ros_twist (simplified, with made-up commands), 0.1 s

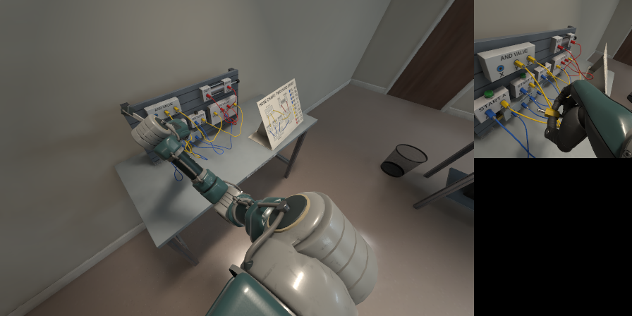R 606 -283 1031, 46 -3 -89, 17 -98 12, 3, tips 17 33 107, 18 57 108, 6 45 62, -10 43 56, -22 42 51. Base. Head -51 48. Camera 103 -64 1451, 42 -52 -74, -78 -63 0

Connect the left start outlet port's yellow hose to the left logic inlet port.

twist: {linear: {x: 0.154, y: -0.046, z: 0.065}, angular: {x: -0.11, y: 0.05, z: -0.79}}
gripper: {position: 0.000}
thumb: {thumb_x: 0.000, thumb_y: 0.000, thumb_z: 0.000}
index: {index_x: 0.000, index_y: 0.000, index_z: 0.000}
middle: {middle_x: 0.000, middle_y: 0.000, middle_z: 0.000}
ring: {ring_x: 0.000, ring_y: 0.000, ring_z: 0.000}
little: {little_x: 0.000, little_y: 0.000, little_z: 0.000}
cmd_vel: {linear: {x: 0.000, y: 0.000}, angular: {z: 0.00}}
head: {pan: 0.00, tilt: 0.00}
